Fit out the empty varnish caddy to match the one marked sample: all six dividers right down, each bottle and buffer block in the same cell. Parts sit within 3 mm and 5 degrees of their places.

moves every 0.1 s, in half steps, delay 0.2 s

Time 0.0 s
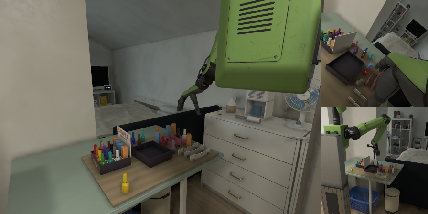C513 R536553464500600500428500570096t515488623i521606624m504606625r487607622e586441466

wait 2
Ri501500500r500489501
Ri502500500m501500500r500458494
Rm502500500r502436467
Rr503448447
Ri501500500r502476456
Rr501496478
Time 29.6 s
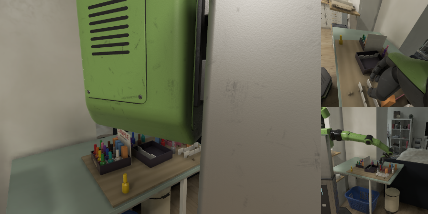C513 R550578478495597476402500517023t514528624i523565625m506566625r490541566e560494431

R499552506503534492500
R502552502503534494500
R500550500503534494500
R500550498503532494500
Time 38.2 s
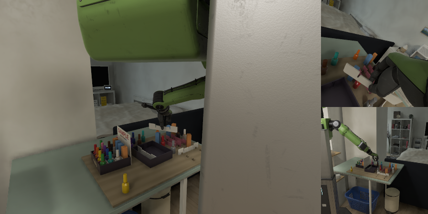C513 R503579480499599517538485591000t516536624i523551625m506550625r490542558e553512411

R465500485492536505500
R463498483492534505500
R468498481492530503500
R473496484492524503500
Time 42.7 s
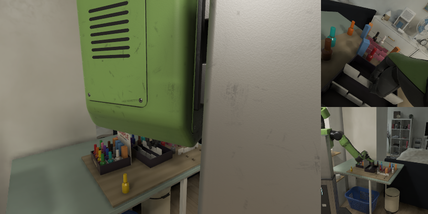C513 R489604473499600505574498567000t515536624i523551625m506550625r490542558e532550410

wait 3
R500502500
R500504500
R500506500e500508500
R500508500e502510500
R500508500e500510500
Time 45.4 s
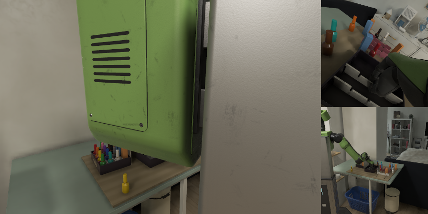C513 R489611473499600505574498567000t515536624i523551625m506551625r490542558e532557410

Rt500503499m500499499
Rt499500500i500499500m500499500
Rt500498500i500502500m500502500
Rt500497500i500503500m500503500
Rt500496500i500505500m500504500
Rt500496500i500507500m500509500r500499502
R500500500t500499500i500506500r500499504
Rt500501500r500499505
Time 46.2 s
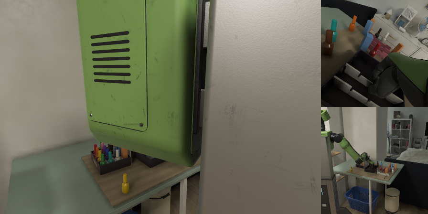C513 R489611473499600505574498567007t515532624i523555625m506554625r490542558e532557410

Rr500499505
hold
Rr500499502
Ri500501500r500500501
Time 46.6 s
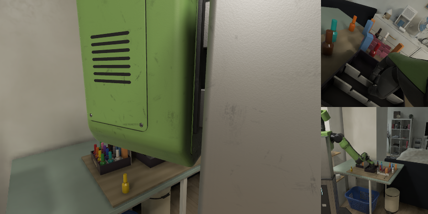C513 R489611473499600505574498567013t515533625i523560625m506561625r490540565e532557410

Rr500500501
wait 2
R500496500
R500488500e500488500
R500482500e500482500
R500488500e500486500
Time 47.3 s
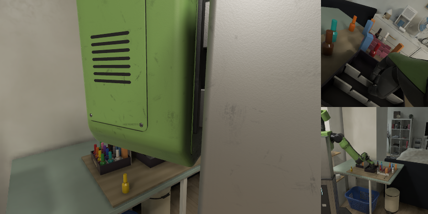C513 R489610473499600505574498567014t515533625i523561625m506561625r490540566e532556410

R500496498
hold
R500500500
hold
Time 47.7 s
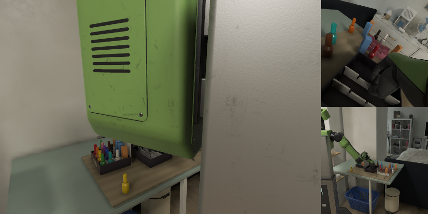C513 R489608473499600505574498567014t515533625i523561625m506561625r490540566e532554410

Rt500499500i500501500m500501500
R500496500502496500500t500495500i500505500m500505500
R500494500504490502500
R500488500508482503500
R502482500510476503500
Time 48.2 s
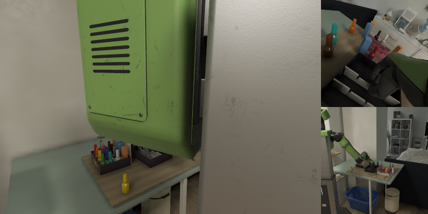C513 R489608473498600506572497570021t515529625i523564625m506564625r490540566e534553410

R504476504512470501500
R509472511514468501500
R515472517514468497500
R520474522515468493500
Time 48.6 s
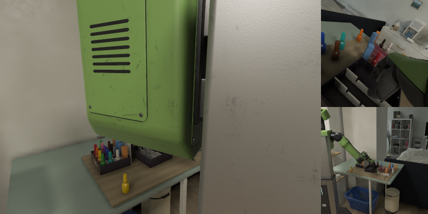C513 R490602474495599515555491583023t515528625i523566625m506566625r490540566e544548411

R524478524513466491500
R526482524511466489500
R528486525509468487500
R530492525507468485500
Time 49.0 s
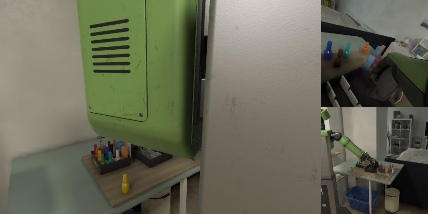C513 R496597480497597523532479593023t515528625i523566625m506566625r490540566e555536416

R530496523505468484500
R528498521503468484500
R528500521502468482500
R528502521500470482500
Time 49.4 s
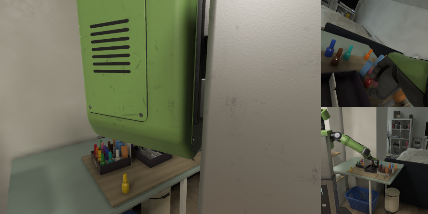C513 R503596486503596526502474596023t515528625i523566625m506566625r490540566e561522421

R528506519497470484500
R530508519495470484500
R532508523494468481500
R534508527491468483500
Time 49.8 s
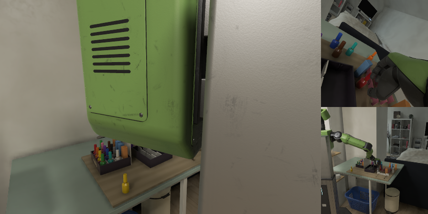C513 R510597491510596525475478594023t515528625i523566625m506566625r490540566e562509427

R531506533491470487500
R525500538489470491500
R523498534486470495500
R526502522484472499500
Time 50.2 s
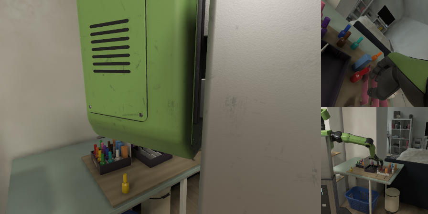C513 R516598497513597522454487588023t515528625i523566625m506566625r490540566e558499433

R534508507480476500500
R541512492478480504500
R548516478475482506500
R555518465473484508500
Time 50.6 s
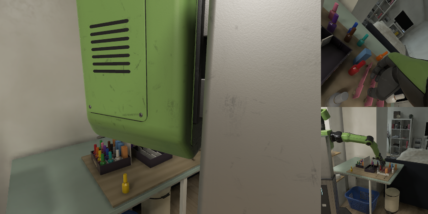C513 R523600499510599509438498579023t515528625i523566625m506566625r490540566e556497434

R554516459473488510500
R548512456477492510500
R535506463481494508500
R524502474488496505500
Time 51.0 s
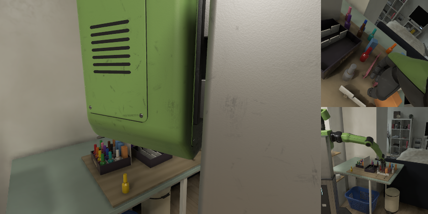C513 R536604489502599489430509571023t515528625i523566625m506566625r490540566e560499431

R513500485492498503500
hold
hold
hold
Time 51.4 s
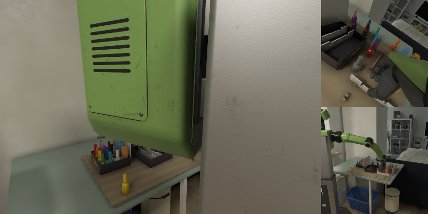C513 R538604486500599484429511570023t515528625i523566625m506566625r490540566e561500430

hold
R500506498502504500500t500504500i500496500m500496500
R502516498506510503500t501506499i500499500m500499500
R502524498508514503500t500503500i500498500m500497500
R502528496510518503500t500503499
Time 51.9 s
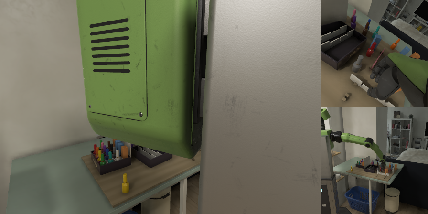C513 R538605486499599486432509572018t515531624i523563625m506563625r490540566e562501429

R500528498512514501500t500506499i500497500m500497499r500500498
R498526498512508497500t500501500i501500500m500499500r500500501
R500520498510504495500t501504499i500498499m500498499r500500499
R500512500508502495500t500500501i500497500m500497501r500500501
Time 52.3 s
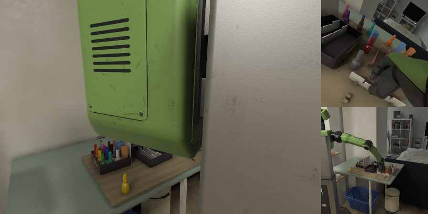C513 R538612485498600496439502580012t515535624i524562625m506562625r490540566e566507425

R498506500506500497500t500502501m500496501
R498506498504500496500m500496501
Rt500504500i500496500m500495500
Rt500505500i500496501m500494500
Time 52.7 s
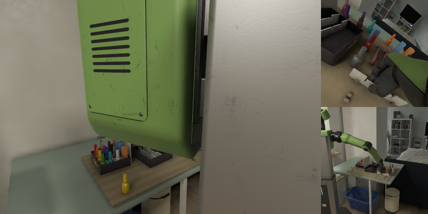C513 R538614485501600500440501580008t515536625i523559625m506558626r490540566e567509423

Rt500503500i500496500m500494500
Rt500499500i500495500
Rt500504499i500498499m500498499
Rt501510497i499497499m500497498r500500499
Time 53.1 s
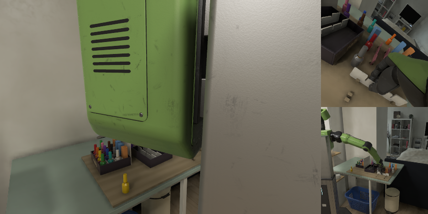C513 R538614485501600500440501580002t515537625i524554626m506553626r490540566e567509423

Rt501515495i499496498m499496497r500500497
Rm499494497
Rr500500497
R500490502m500494497r500500497e500492500
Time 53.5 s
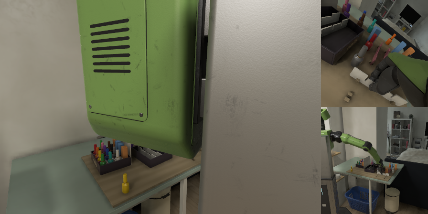C513 R538614485501600500440501580000t515540624i523553625m506553626r490540563e567509423

R500476502e500476500
R500458500r500500497e498460504
R498448498e497448506
R500446496i499495498r500501497e497446506
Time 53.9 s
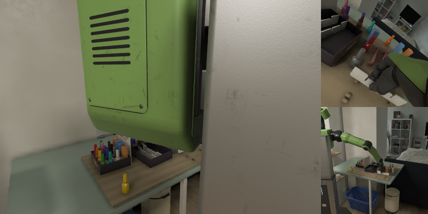C513 R538609486501600500440501580000t515540624i524554625m507553626r490540560e567504423

R500450496e498452504
R500452496e500456502
R500458496r500501498e502462496
R502470498e505476490
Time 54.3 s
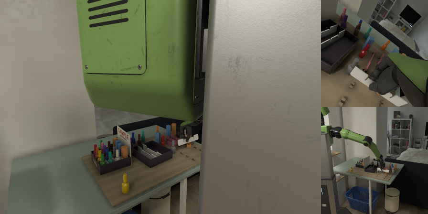C513 R538598486501600499440502580000t515540624i524553625m507553626r490541558e566493424

R500488498
hold
hold
hold
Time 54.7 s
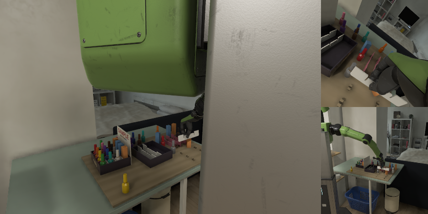C513 R538594485501600500440501580000t515540624i524553625m507553626r490542556e567490423

hold
R489496507504504498500t501511497i499496499r500501500
R477494514508510497500t501509497i499497499
R460492519512516495500t501508497m499495497
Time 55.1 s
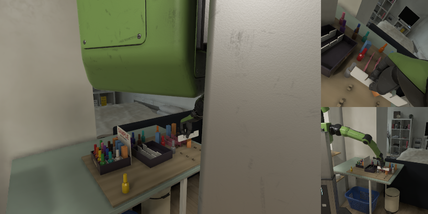C513 R537594487502600502442499581000t515540625i524554625m507553626r490543556e567490423

R450490520516522495500t500508497
R446488517518526498500t500507498m499496498
R449488510518530500500i500497499r500500501
R454488502516534503500
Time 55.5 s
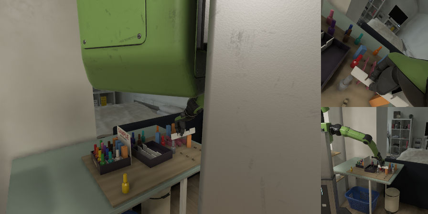C513 R528592491505599512454492589000t515539624i523554625m506553625r490543556e565492424

R458490496512534505500i500498499
R462494495509534507500r500499501
R466496493507536507500t500507498m500497498
R469496491505536507500r500499501
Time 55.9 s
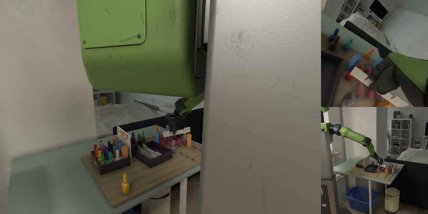C513 R518590491506598519479482596000t515539625i524554625m506553626r490543557e564500421

R469496489503536508500i499497499
R469498489501536508500t500506498r500500501
R469500489499536508500
R467500489499536508500
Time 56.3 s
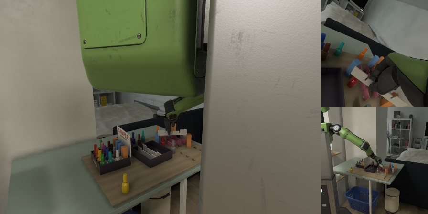C513 R511590488506598520511479597000t515539625i524554625m506553625r490542558e560512416

R467500489497536510500
R467500489495536508500
R467502489493536507500
R465504487493536507500
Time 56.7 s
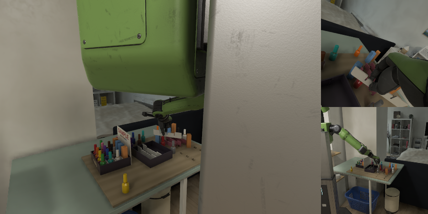C513 R503590485505599516539484591000t515539625i524554625m506553625r490542559e551523413

R467506489491534507500
R467510491490534505500
R469512491490534505500
R476512494490530503500
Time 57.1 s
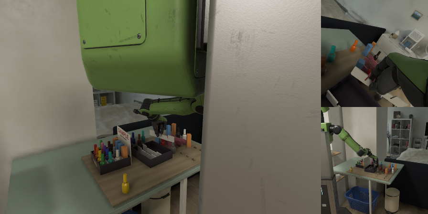C513 R496592483503600509560491580000t515539625i524554625m506553625r490542559e537531413

R486514497492524501500
R494512499494518499500
R500506500496512500500
R502502500498506500500
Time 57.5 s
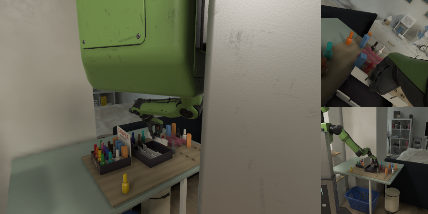C513 R493595482502600501575498566000t515539625i524554625m506553625r490542559e527533413

hold
hold
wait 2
R498500498500496500500
R496498498502494502500
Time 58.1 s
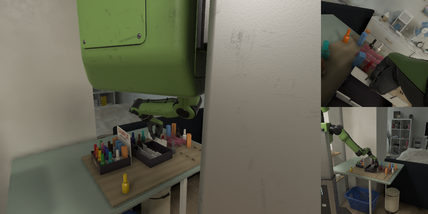C513 R493595482502600501576498565000t515539625i524554625m506553625r490542559e526533414

R498498498502494502500
R498500498502496502500
hold
R498500500500498500500
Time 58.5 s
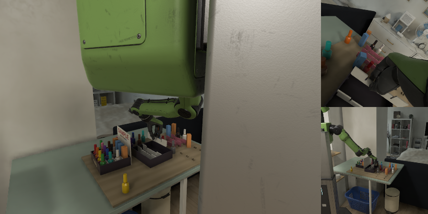C513 R493595482501600502573498568000t515539625i524554625m506553625r490542559e527534413

hold
hold
hold
R500510498e500510500
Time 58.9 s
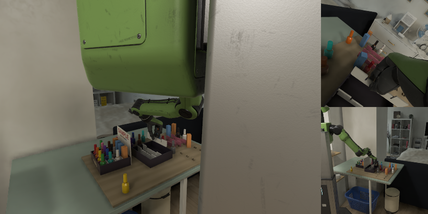C513 R492595482501600502573498569000t515539625i524554625m506553625r490542559e528534413

R500526498e500526500
R500538500e500538500
R500538500e500540500
R498528500e500532500
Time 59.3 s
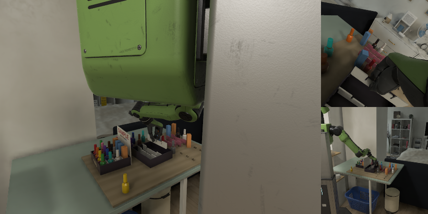C513 R492601482501600502573498569000t515539625i524554625m506553625r490542559e528538413

R498512500
R500502500
hold
Rt499506498m500497499
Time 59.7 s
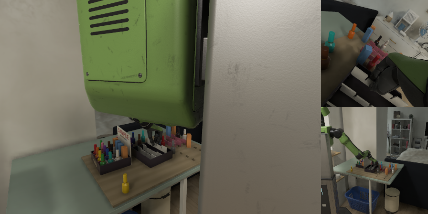C513 R492604482501600502573498569000t515539625i524554625m506553625r490542559e528542413

hold
hold
hold
hold
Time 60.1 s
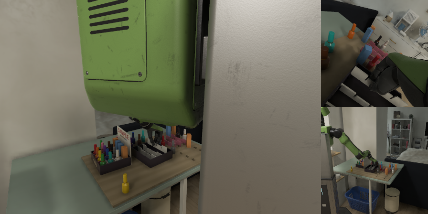C513 R492604482501600502573498569000t515539625i524554625m506553626r490542559e528542413

R500504500
R500506500e500508500
R498506500e500510500
R498506500e500508500
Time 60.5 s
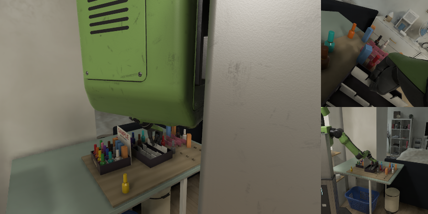C513 R492605482501600502573498569000t515539625i524554625m506553626r490542559e528543413

R500506500e500508500
R500508500e500508500
R500508500e500510500
R500510500e500510500
